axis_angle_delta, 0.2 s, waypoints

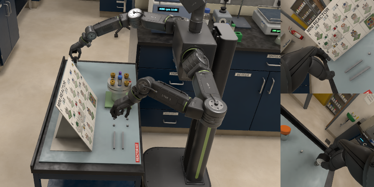R 694 -359 73, 0 0 -100, 100 1 0, 16, tips 12 25 105, 20 54 105, 5 53 106, -8 34 55, -18 33 50. L 408 371 207, 0 0 -100, -100 0 0, 33, tips 12 -17 104, 20 -62 106, 5 -62 105, -8 -34 55, -18 -33 50. Base. Camera 452 1534 1146, -8 -82 -57, -100 4 8

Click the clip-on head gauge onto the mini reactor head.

right position: -0.1 0.0 0.0; gripper: 0.1; thumb: 0.0 0.0 0.0; index: 0.0 -0.3 0.0; middle: 0.0 -0.2 -0.1; ring: 0.0 0.0 0.0; little: 0.0 0.0 0.0
left position: 0.0 0.0 0.0; rotation: -0.99 -0.14 -0.05 0.1; gripper: 3.2; thumb: 0.0 0.0 0.0; index: 0.0 0.0 0.0; middle: 0.0 0.0 0.0; little: 0.0 0.0 0.0
base: 0.0 0.0 0.0
